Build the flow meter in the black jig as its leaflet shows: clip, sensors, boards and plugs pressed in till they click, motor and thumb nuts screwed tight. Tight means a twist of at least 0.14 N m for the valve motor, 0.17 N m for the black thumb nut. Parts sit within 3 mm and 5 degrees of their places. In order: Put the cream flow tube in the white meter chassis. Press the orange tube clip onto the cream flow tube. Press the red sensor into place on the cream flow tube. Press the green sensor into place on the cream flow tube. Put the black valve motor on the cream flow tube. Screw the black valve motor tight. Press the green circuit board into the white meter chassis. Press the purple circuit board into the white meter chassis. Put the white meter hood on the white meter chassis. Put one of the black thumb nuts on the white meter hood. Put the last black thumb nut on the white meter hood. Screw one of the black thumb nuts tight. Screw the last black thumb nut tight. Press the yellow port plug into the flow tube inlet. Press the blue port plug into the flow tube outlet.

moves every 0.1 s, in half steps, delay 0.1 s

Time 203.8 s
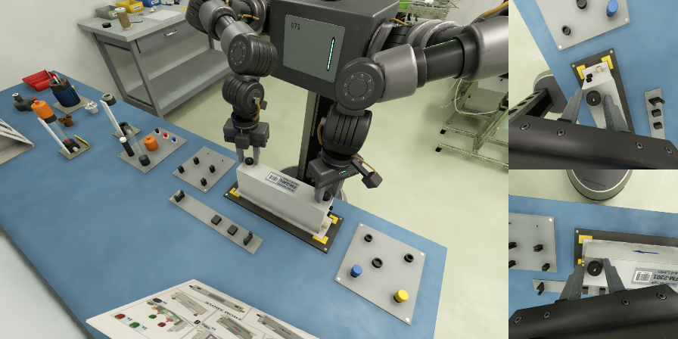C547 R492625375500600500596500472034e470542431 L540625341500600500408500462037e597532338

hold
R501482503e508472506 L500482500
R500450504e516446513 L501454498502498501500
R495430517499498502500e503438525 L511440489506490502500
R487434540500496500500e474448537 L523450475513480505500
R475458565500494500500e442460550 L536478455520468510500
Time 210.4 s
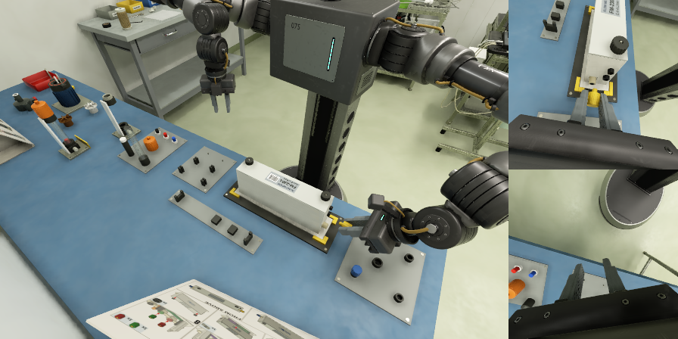C547 R467625442500600500600500495034e425534482 L550637328444572541558499581019e639570337

hold
L498500499499500502500
hold
hold
hold
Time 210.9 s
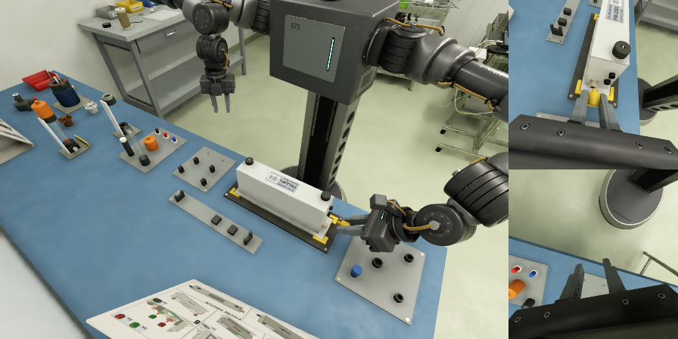C547 R467625442500600500600500495034e426534482 L550637328442571540557500582019e640570338

R500500500
L499498502
hold
hold
L499500502
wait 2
L497524501
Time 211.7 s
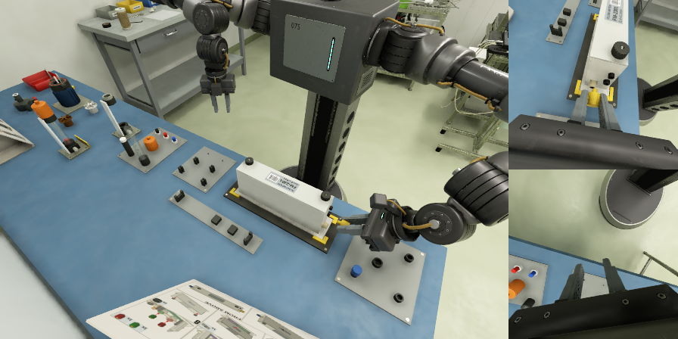C547 R467625442500600500600500495034e426534481 L550637328442571540557500582019e640570338

L495548502
L489554506
L484540508500498500500
L482522512
L483506515
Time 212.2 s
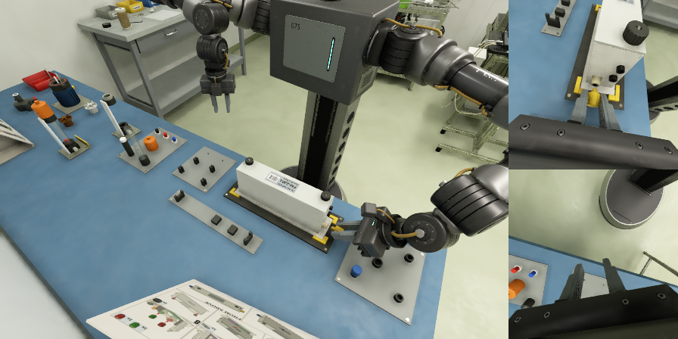C547 R467625442500600500600500495034e426534481 L547647330442571540556500583019e637574336

L483500515
L484500513
L481502514
L479502515
hold
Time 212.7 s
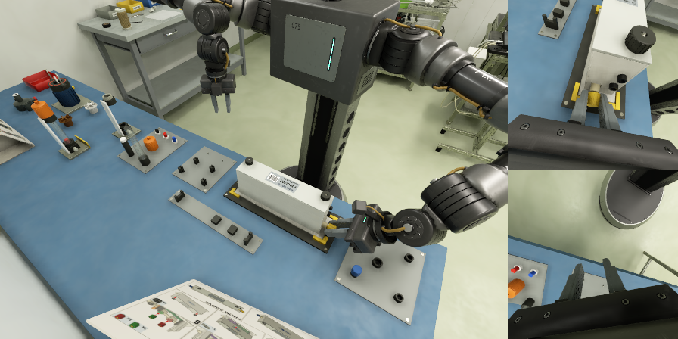C547 R467625441500600500600500495034e426534481 L544647332442571539556500583019e636575336

hold
L497502503
L503502497
R497500503 L506500496
hold
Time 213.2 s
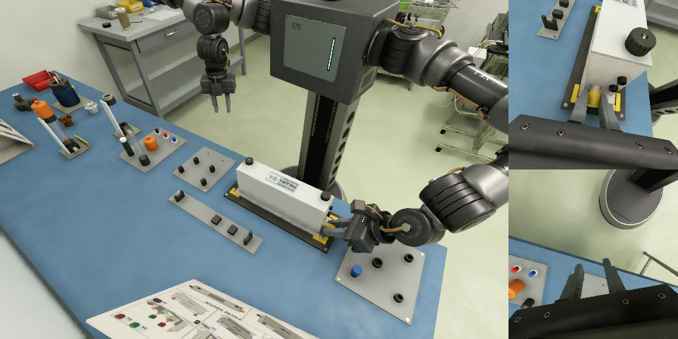C547 R466625442500600500600500495034e426534482 L543647332442571540557500582019e636575336

L506502496
hold
R501500498 L505502498
hold
L504502500500500500514
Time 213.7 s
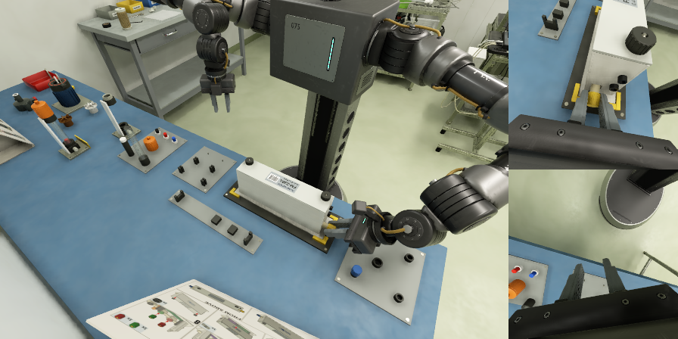C547 R466625442500600500600500495034e426534481 L544647331441570540556500583019e636575336

L503502499500500500513
hold
hold
L499478502
L499444502
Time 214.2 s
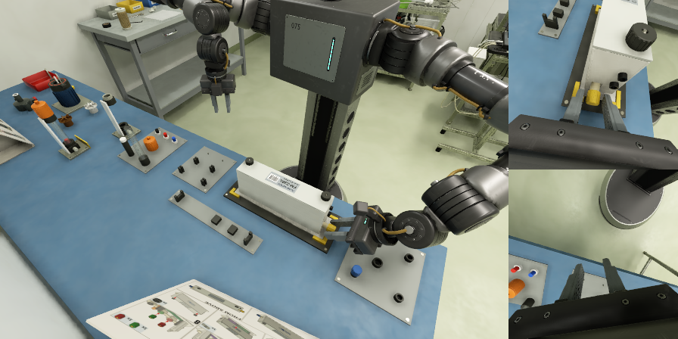C547 R467625442500600500600500495034e426534481 L545647331441570540556500583032e637575336

R499500502 L500410500e514462504
L500392500
L501394498498506495500
L504412495494512489500
L506444490486524481500
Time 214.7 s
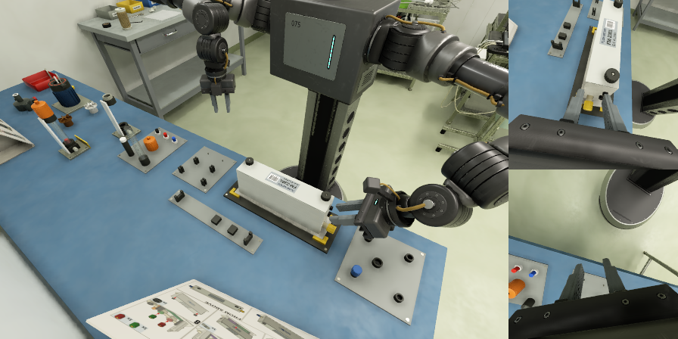C547 R467625442500600500600500495034e425534481 L545624331444572540558500581032e637565336

L513480484476536475500
R500500500 L517508479469544470504e412436483
L519522475464548467500e406420491
L521524472459550468500e414422499
L519522469455550473500e426440501
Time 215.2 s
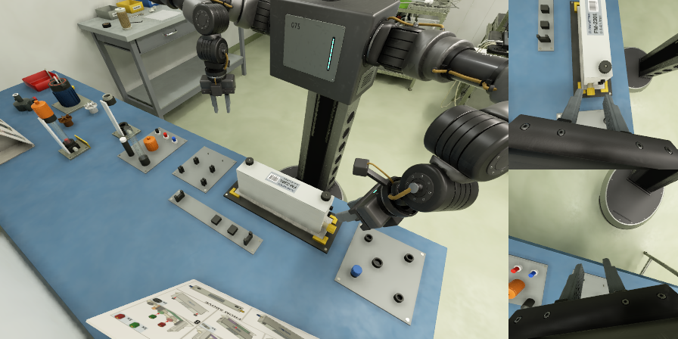C547 R467625442500600500600500495034e426534481 L549622326475591534582501558036e618549333

L518524467454550476500e445460503
L519524465454550481500e462472503
L515524463452550484500e477480503
L513522464450550490500e492488503
L508520466450548496500
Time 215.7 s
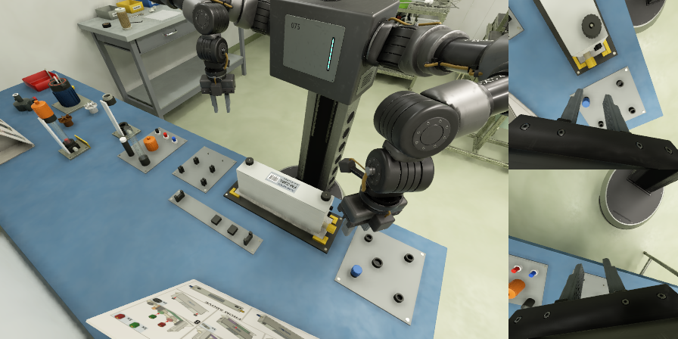C547 R467625442500600500600500495034e426534481 L553628317500600499599500517036e609542334

L508518466451548499500
L506518466451548503500
L503518467451548508500
L501520468453550515500e572560498
L500520470454550517500e601582503
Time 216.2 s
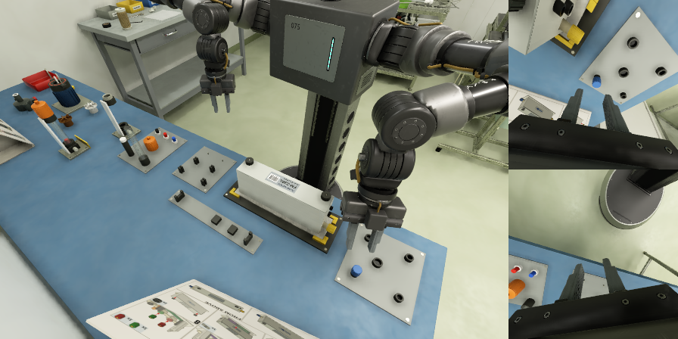C547 R466625442500600500600500495034e426534481 L554633309489590458596500474036e620548334

L500520474457544519500
L500522478464538519500
L500518485474528515500
L502508490
hold
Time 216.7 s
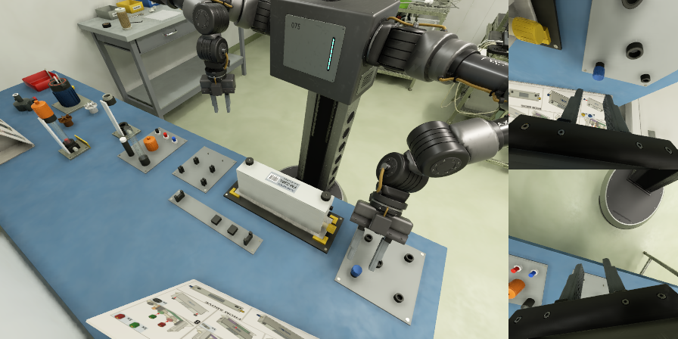C547 R467625442500600500600500495034e425534481 L554638303461571442583499444036e640564338

hold
hold
L502526501
L503550499499500502500
L503562499
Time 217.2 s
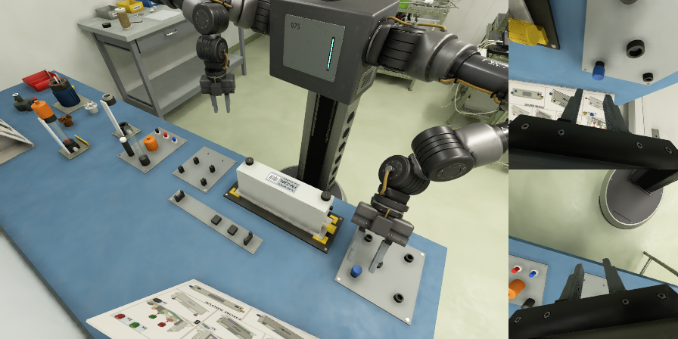C547 R467625442500600500600500495034e425534481 L554641303461571442583500444036e641566338

L500556500e498534499
L499536502e500526500
hold
hold
L502498501500500500473
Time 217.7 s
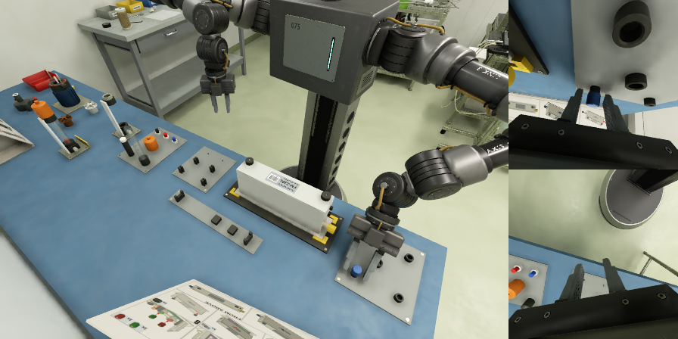C547 R467625442500600500600500495034e426534481 L554650303460571441583500444036e640571338

L500500500
hold
hold
L499494502
L498468504
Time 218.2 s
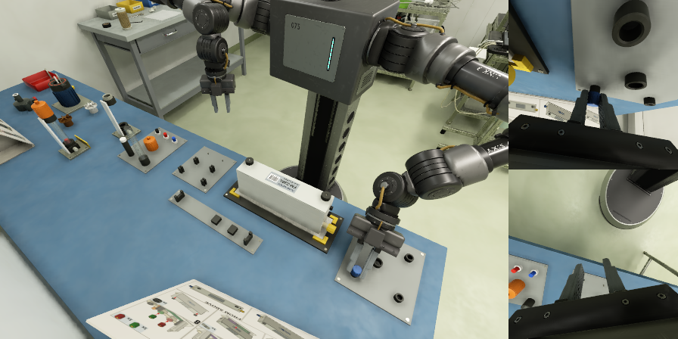C547 R467625442500600500600500495034e426534481 L554650303460571441583500444019e640571338

L497436507503500499500
L491412520506500496500
L486404533509500493500
L477408549513500490500e452430486
L474418563516500487500e433418485
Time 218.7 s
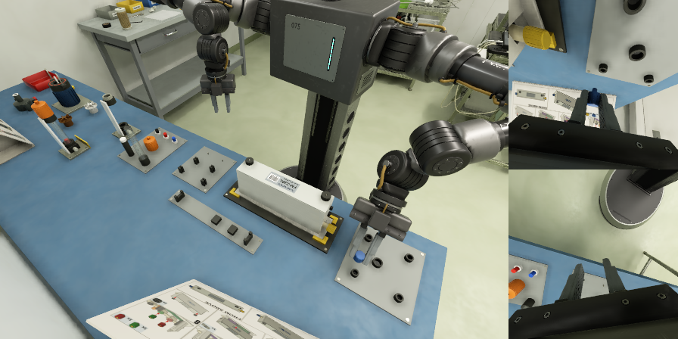C547 R467625442500600500600500495034e425534481 L552632308461574445582501443019e637560337

L471432575520498484500e417412487
L466442586523498481500e405402495
L464456596526498480500e398396505
L462466601526500479500e398396516
L462476606528500479500e399406525
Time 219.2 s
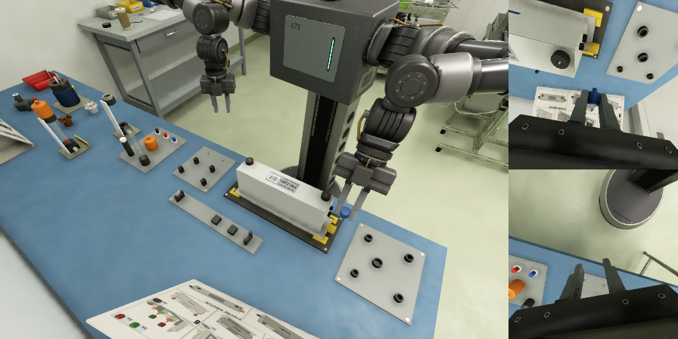C547 R467625442500600500600500495034e426534481 L544617329472587460583500444019e614536337

L460482607528500479500e402426526
L461490609530500480500e405446525
L459496609530500480500
L458498610530500480500
L460500607530500480500
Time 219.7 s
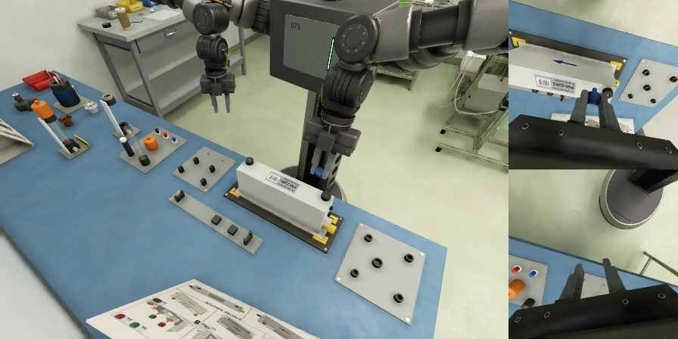C547 R467625442500600500600500495034e426534481 L534614356488598482583500444019e590523343

L463502597527500483500
L470502581521500485500
L484502549514500493500
L494500519
L501500503
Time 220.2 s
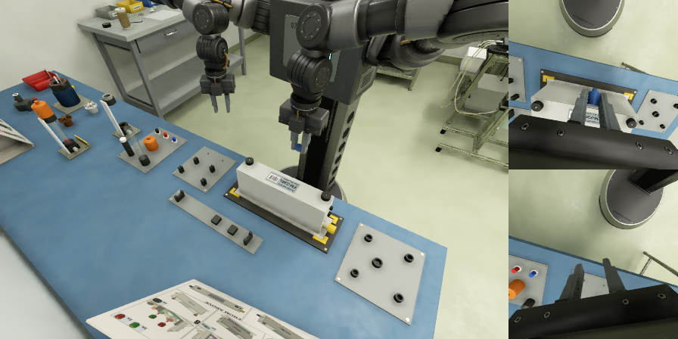C547 R466625442500600500600500495034e426534481 L526614375500600500583500444019e577523346

hold
hold
B503500496
B511500483
B521499465
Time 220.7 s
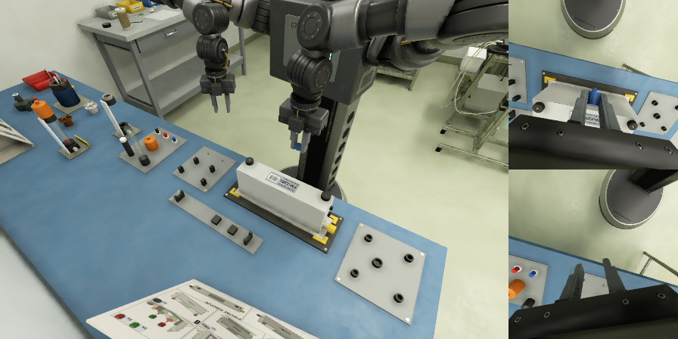C547 R466625442500600500600500494034e424534482 L526614375499600500582501443019e574523344

R494502498500500500500 L493502497501502498500 B532499449
R491504501 B539498439
L491502501 B543497433
B542497432
B539498440
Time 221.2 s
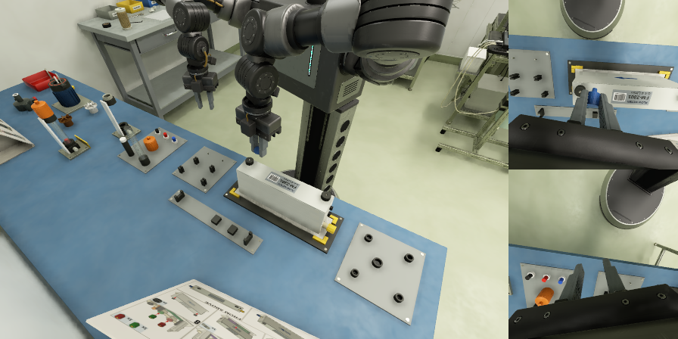C547 R446625451500600500596500474034e413534501 L490614373500600501568500427019e528523334

B531499452
B521499468
L507498499 B510500484
R505498498
L509496499499498502500
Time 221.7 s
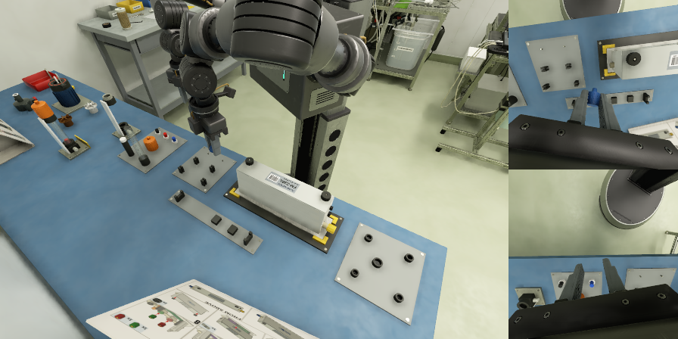C547 R434626459501600500592499462034e409534510 L468614376500600500559500419019e507523332

Le503492503
hold
L496502500
hold
R502498501
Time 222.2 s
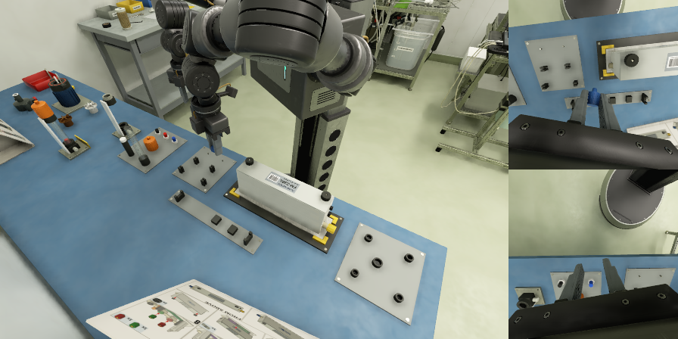C547 R434626459500600500593500462034e409534509 L469614375500600500560500420019e507522332

hold
hold
hold
L502512505506516492500
L508524508510534480500
